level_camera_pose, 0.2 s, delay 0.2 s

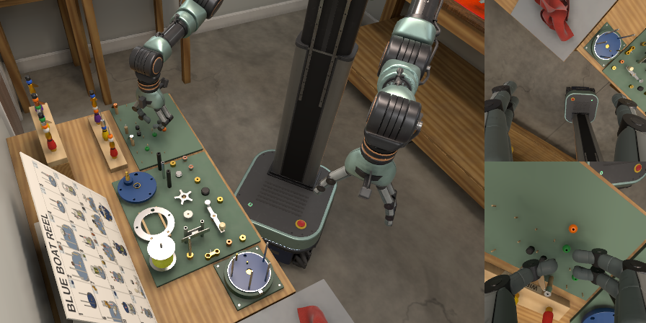R -206 957 978, 0 100 0, 90 0 -44, 17, tips 0 -18 129, 12 17 131, -12 16 130. L 278 696 518, 0 100 0, -92 0 39, 126, tips 0 75 145, 12 -74 147, -12 -74 147. Base. Camera 1007, 6 75 66, 100 -7 0
R448739495500600500590500456017t500500500i500500500m500500500 L570674380500600500408500539126t500500500i500500500m500500500 B500500500

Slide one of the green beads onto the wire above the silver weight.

R448740495500600500590500456018i500501500
